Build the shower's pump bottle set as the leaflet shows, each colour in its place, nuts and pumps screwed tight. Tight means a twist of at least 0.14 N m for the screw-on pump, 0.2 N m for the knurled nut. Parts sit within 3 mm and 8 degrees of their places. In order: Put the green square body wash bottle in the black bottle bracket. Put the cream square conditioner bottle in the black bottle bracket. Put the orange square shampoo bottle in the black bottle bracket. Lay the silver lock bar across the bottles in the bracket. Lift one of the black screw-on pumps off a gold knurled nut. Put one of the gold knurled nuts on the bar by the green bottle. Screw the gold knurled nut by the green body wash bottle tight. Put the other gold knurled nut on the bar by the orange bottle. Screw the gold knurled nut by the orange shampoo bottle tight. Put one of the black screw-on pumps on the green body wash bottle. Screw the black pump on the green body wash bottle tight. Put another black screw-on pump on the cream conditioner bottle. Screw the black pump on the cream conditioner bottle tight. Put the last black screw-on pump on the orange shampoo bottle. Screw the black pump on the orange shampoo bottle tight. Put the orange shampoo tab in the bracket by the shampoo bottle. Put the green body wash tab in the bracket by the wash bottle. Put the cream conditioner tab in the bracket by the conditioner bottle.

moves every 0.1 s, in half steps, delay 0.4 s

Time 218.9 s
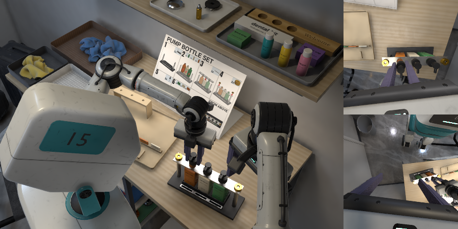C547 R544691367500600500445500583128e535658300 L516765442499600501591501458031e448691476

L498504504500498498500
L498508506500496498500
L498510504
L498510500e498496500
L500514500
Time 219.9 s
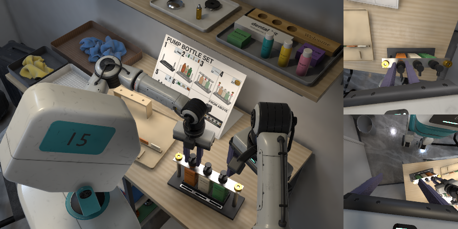C547 R544691367500600500445500583128e535658300 L515768443500600501591501460031e448692476

L500508500500546500500
L500508500500592500500
L498508500500608500500
L498508500500610500500
L498508500500610500500
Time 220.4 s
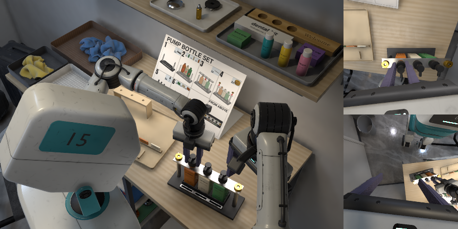C547 R544691367500600500445500583128e535658300 L515768442500600501585501447031e448693477

L498508500502608500500e500508502
L498508500502608500500e498504502
L498508502500610502500
L496508502500610502500
L496506502502610500500
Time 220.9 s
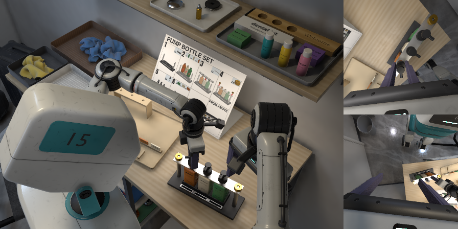C547 R544691367500600500445500583128e535658300 L515769441502600501498501400031e447696478

L496506502502610500500
L498506502500608502500
L498506502500608502500e506508498
L498506502502610500500
L496506502502610500500
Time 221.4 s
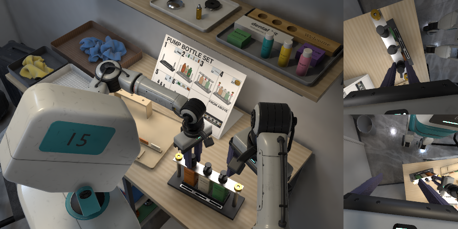C547 R544691367500600500445500583128e535658300 L514769441503600499412502452031e447699478

L498506504502610500500
L498506504502610502500e504504498
L500506504502610502500
L500506504502610500500
L498506504502608500500
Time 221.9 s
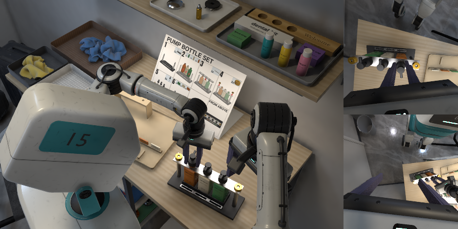C547 R544691367500600500445500583128e535658300 L513769442501600498415502552031e448701478

L498506504502608500500
L498506504502602500519e500500500
L500506504500564502500
L500506504500522502500
hold
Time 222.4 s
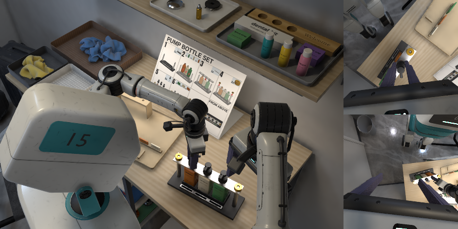C547 R544691367500600500445500583128e534659301 L513769443500600499502501600031e448703478

L498504502502500500500
hold
hold
hold
hold
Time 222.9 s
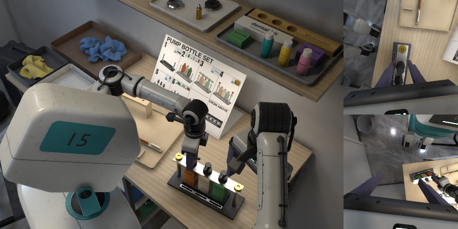C547 R544691368500600500445500583128e534659301 L514770443499600499530501595050e448703478

L502488500500452500512
L502476500500402500500
L502476498500386500500
L502482498500384500500
L502490500500384500500e496484500
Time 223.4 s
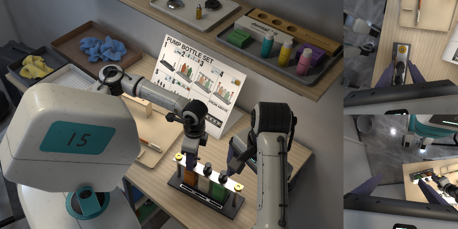C547 R544691367500600500445501583128e534659301 L513769443499600499515501599050e448702478

L500498500500386500500e492484502
L500500498500386500500
L500500498500386500500
L500500500500386500500
L500500500500386500500
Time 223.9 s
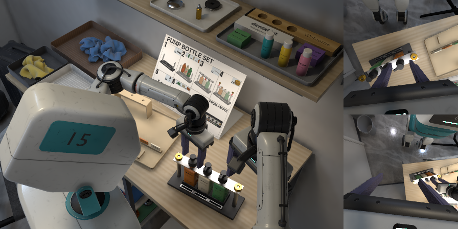C547 R544691367500600500445500583128e535658300 L513765443500600499418501558062e448698478

L500498500500386500500e494484500
L500498500500384500500
L500500500500384500500
L500500500500386500500
L500498500500386500500
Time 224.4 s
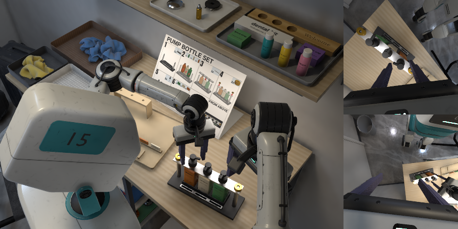C547 R544691367500600500445500583128e535658300 L514764442501600500412501453062e447695477

L500498500500386500500e498482496
L500498498500386502500
L502500500500386502500
L502500500500386500500
L500500500500384500500
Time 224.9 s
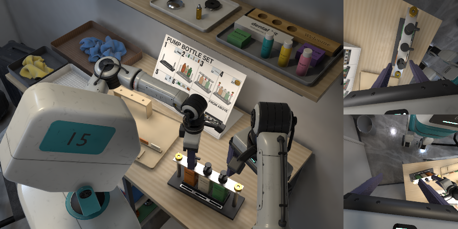C547 R544691367500600500445500583128e535658300 L515764442500600501503501400062e447692477

L498500500500384500500e500482494
L498500500500386502500
L500504498500386502500
L502514500500386500484
L500522502500386500500e502486494
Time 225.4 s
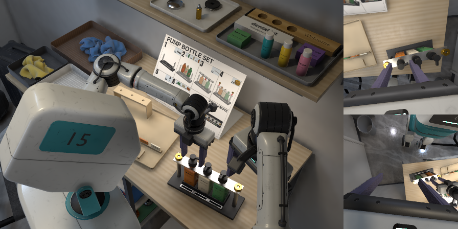C547 R544691367500600500445500583128e535658300 L515764442499600500586501449062e447689476

L500524500500394500463
L500516500500434500500
L500506500500478500500
hold
L500506500500508500493
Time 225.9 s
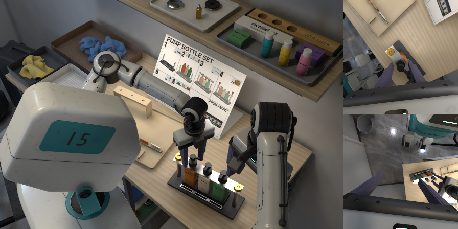C547 R544691367500600500445501583128e535658300 L515768443499600499579501561031e448685474

L500506500500548500504
L500506500500588500500
L500506500500606500500
L500508500500610500500
L500508500500610500500
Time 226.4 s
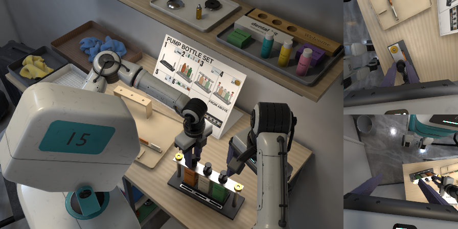C547 R544691367500600500445500583128e535658300 L515768443499600499582501557031e448685474

L500508500500610500500
L498508500500610500500e498512504
L498508500500608500500e498510504
L498508500500608500500e498514506
L498508502500610500500e498516506
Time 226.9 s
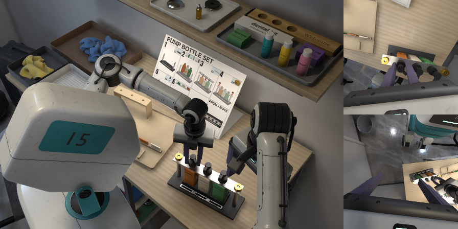C547 R544691367500600500445500583128e535658300 L515768442498600500592501460031e448690476

L498508502500610500500e500516504
L498508502500610500500e500516504
L498508502500610500500e500514504
L498508502500610500500
L498508500500610500500
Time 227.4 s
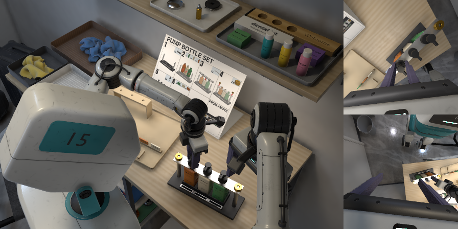C547 R544691367500600500445500583128e535659300 L515768442500600501513501401031e448693476

L498508500500610500500
L498508502500610502500
L500508502500610502500
L500510502502608500500e502508500
L498510502500608500500e498506502
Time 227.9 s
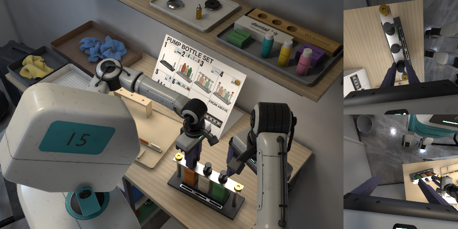C547 R544691367500600500445500583128e535658300 L514769441501600501421501438031e448696477

L500508502500610500500e500510502
L500508502500610500500e500512502
L500508502500610500500e500510502
L500508502500610500500
L502508502500610500500
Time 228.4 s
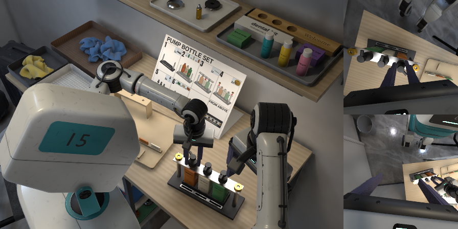C547 R544691367500600500445500583128e535658300 L514769442501600500407501536031e448698478

L502508502500608500500
L502508502500608498500
L502508502500602498519
L502508500500564500500
L500508500500524500500
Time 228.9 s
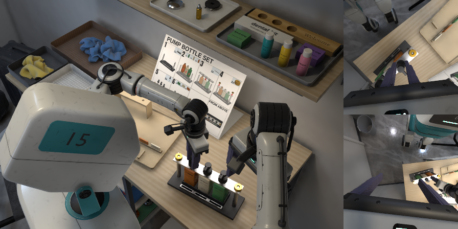C547 R544691367500600500445500583128e535658300 L514769443500600499483501599031e449700478

hold
L500502502
hold
hold
hold
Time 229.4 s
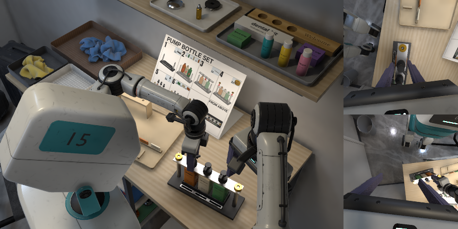C547 R544691367500600500445500583128e535658300 L514770443500600498532501595050e448702478

L500488502500456500512e496484500
L498476502500410500500
L498476500500398500500
L498484498500398500500
L498492500500396500500
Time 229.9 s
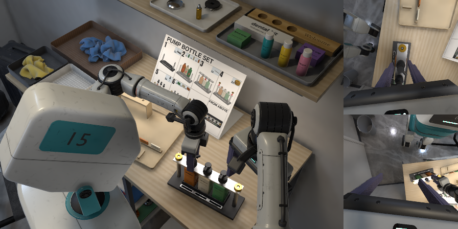C547 R544691368500600500445500583128e535658300 L514769443500600499518501598050e448701478

L498496500500396500500e498486498
L500498500498396500500
L500500500498396500500
L500500500500396500500
L500500500500396500500e502486496
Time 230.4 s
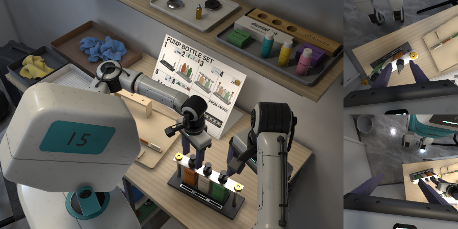C547 R544691367500600500445500583128e534659301 L513765443502600500427501568062e447697478

L500500500500398500500
L502500502500398500500
L502502500500396500500
L502502500500396500500e500486496
L500506500500396500500
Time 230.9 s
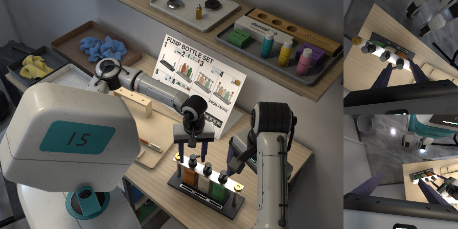C547 R544691367500600500445500583128e535658300 L513765442501600501403501475062e447694477

L498512500500396500484
L498522500500398500500
L498526500500404500464
L500518500500440498500
hold
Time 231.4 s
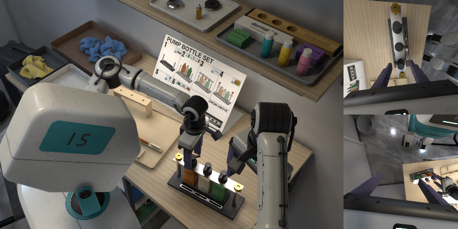C547 R544691367500600500445500583128e535658300 L514766442499600501469501405062e448692476

L500504500500498500500
L500504502500508500500
L500504502500546500493
L500504500500584500504e502504500
L500504500500600500500
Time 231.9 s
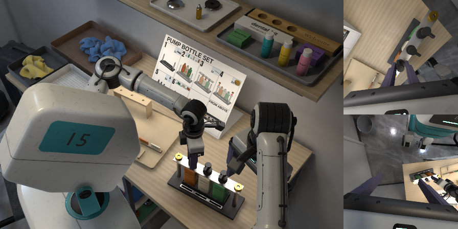C547 R544691367500600500445500583128e535658300 L514769442500600501515501401031e448692477

L500502500498604500500
L500502500498604500500
L500502500498604500500
L500502500500604502500
L498502498500604502500e502506500
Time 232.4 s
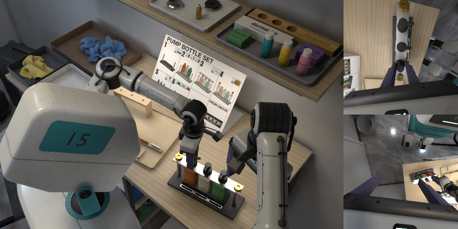C547 R544691367500600500445500583128e535658300 L514770442500600502446502416031e448694477

L498502498498602502500
L498502498498602502500
L498502498500602502500
L498502498500602502500e502504500
L496502498500602502500
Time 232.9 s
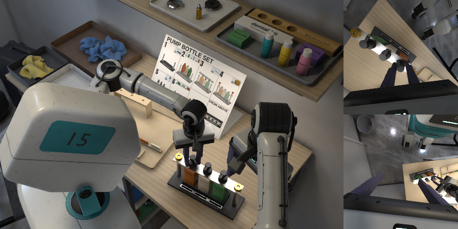C547 R544691367500600500445500583128e535659300 L514770442502600501400502499031e448697478

L496502498500596502500
L496502500500560502500
L498502500500522500500
hold
hold
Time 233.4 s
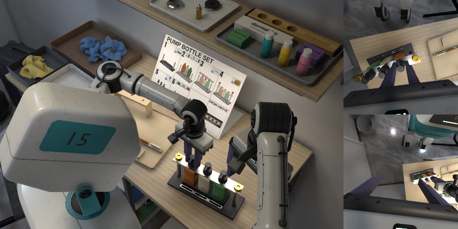C547 R544691367500600500445500583128e535658300 L514770443501600499441502581031e448699478

L500502500500502502515
hold
hold
hold
hold
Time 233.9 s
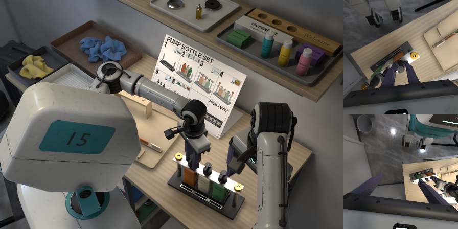C547 R544691367500600500445500583128e535658300 L514770443501600499448502586031e448699478

hold
hold
hold
L498456500
L492414502502500498500
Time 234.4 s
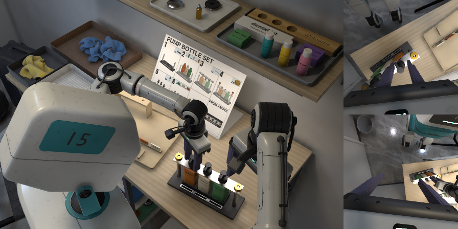C547 R544691367500600500445500583128e535658300 L513770443501600499449501586046e448699478

L477404517504496498500
L460422534506490496500e451460512
L439478553508484492500e423486526
L423536564512478493503e404516535
L419564566512476491500
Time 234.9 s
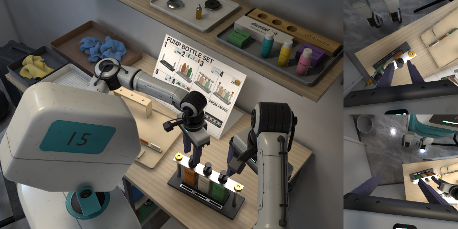C547 R544691367500600500445500583128e535658300 L511755444502600500448501585046e445693478

L423570562512478491500
L425570562512480491500
L423566566510480490500
L421564570511480488500
L420562572511480488500
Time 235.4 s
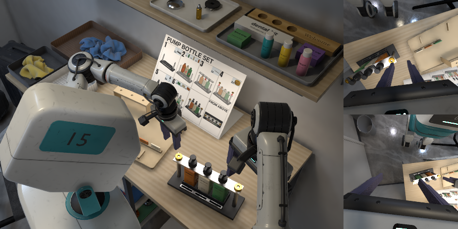C547 R544691368500600500445500583128e535659301 L491763461510599512432498574046e419697486

L425558566511480488500
L433556557509482488500
L454550540506488492500
L475542525504492496500
L491536516
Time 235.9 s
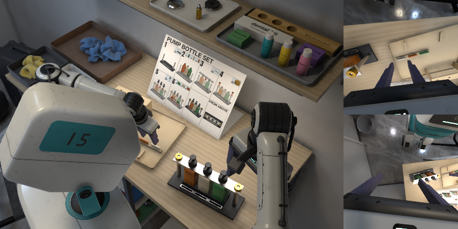C547 R544691367500600500445500583128e535659300 L470781480518595525419500559049e388709484

L501532512
L504520506
L502510502
hold
hold
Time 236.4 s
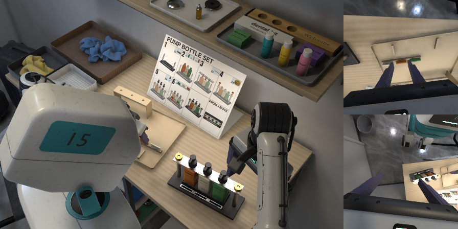C547 R544691367500600500445500583128e535659300 L464792487520594529415502553049e380712481

hold
hold
hold
L502524508
L505544514
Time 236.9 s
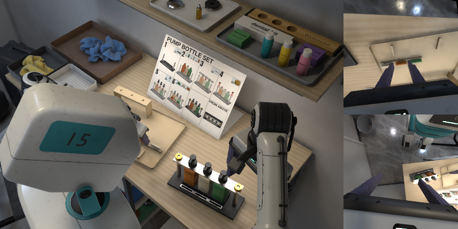C547 R544691367500600500445500583128e534659301 L464794488520594529415501553049e380712481

L504536510
L502516504
hold
L500500500
L500500500500498500485
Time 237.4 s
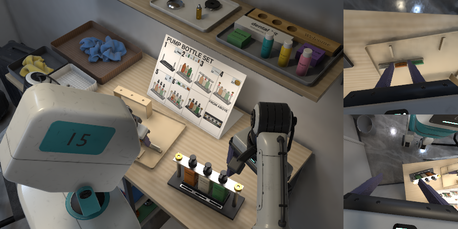C547 R544691368500600500445501583128e534659301 L465800490520594529415501553049e382713482

hold
hold
hold
hold
hold
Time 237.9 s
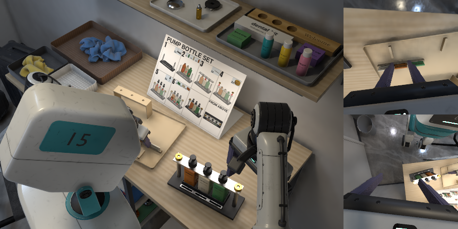C547 R544691367500600500445500583128e534659301 L465801490519594529415501552049e383713482

hold
hold
L500454500
L504408496
L517390479502500500500e506478502
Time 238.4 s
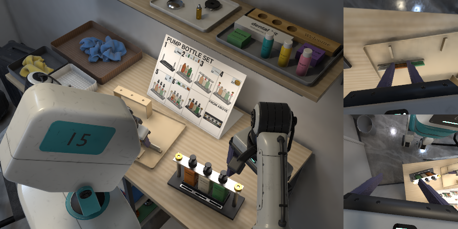C547 R544691367500600500445500583128e534659301 L465801490519594529415501552043e383713482

Re500494496 L532394459504500500500e537472516
L553418438506500502500e577470528
L568442421508500502500e617464532
L574454411510500500500e641460523
L573460407510500500500e648458509
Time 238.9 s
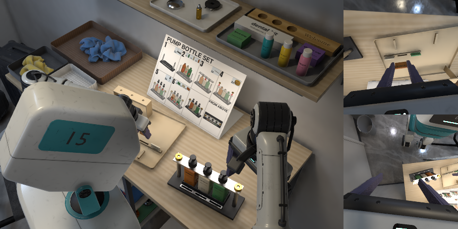C547 R544691367500600500445500584128e535658300 L468778485520593530415501553043e384709483

L569460403508500500500e649454491
L565456399508500498500
L557458395508502498500
L553464392508502500500e633444434
L547480394508500500500e624438414
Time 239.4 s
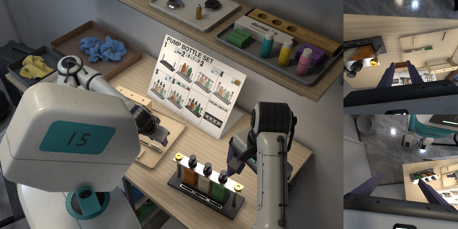C547 R544691367500600500445501583128e534658300 L487765461519590539415496552043e422697486

L541506400508500500500e609446405
L529554429506502498500e584488428
L520598463e560536461
L512616493
L509608512
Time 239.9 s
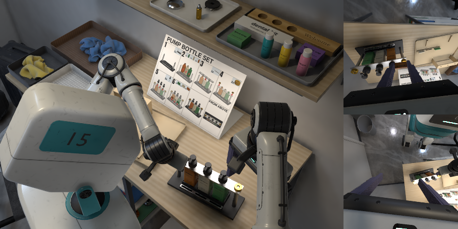C547 R544691367500600500445501583128e534658300 L501758431519586547415490551043e459682465

L515580527
L520550533e491538522
L515534521e493536518
L506530506e502524504
L500520498500500500500
